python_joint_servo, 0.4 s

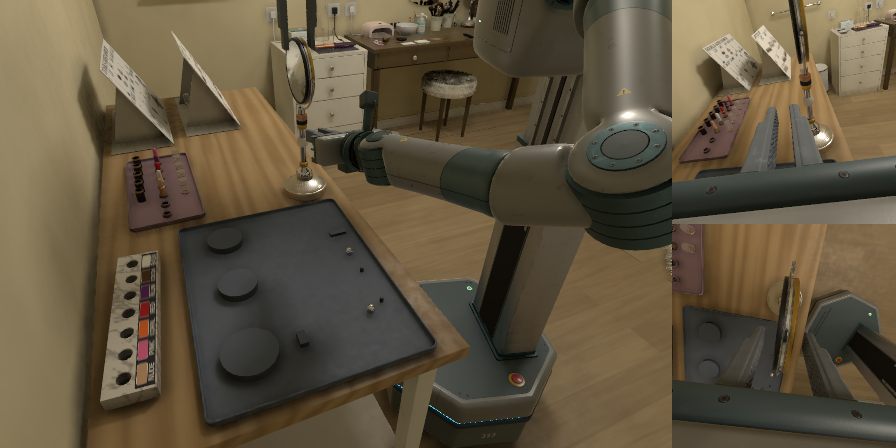R joints 118 28 -112 112 -70 74 149, 535 -104 388, 1 0 -100, -96 -30 -1, 50. L joints 50 63 -83 122 -22 7 -105, 511 102 254, 35 -91 -23, -94 -35 -6, 16. Torso joints 844. Base. Camera 561 920 614, -9 -81 -58, -99 11 0
right.servo_j([2.053, 0.495, -1.956, 1.960, -1.230, 1.289, 2.605])
right.gripper.move(0.050)
left.servo_j([0.868, 1.099, -1.454, 2.131, -0.380, 0.114, -1.834])
left.gripper.move(0.016)
torso.move(0.844)
base.move(0.000, 0.000, 0.000)

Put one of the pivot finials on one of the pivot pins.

left.servo_j([1.354, 1.071, -2.053, 2.293, -0.129, -0.339, -1.897])
left.gripper.move(0.020)
